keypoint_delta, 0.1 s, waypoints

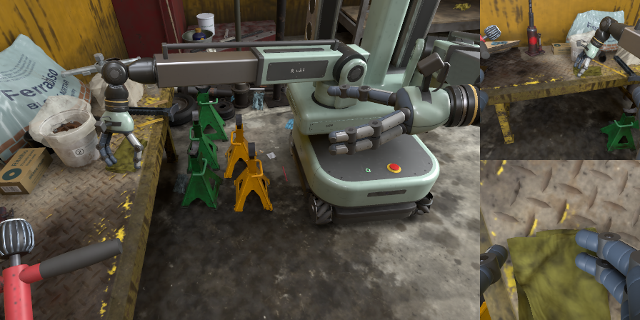R -372 548 603, -14 91 -40, -98 -7 18, 61, tips 0 -56 146, 12 22 147, -12 21 147. L 147 265 388, -96 18 20, 20 0 98, 126, tips 0 75 145, 12 -74 147, -12 -74 147. Camera 1024, -3 68 73, 100 4 0

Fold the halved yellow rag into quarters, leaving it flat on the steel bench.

R500506501503500498495499500t500500500i500500500m500500500 L500499501499501499500503499
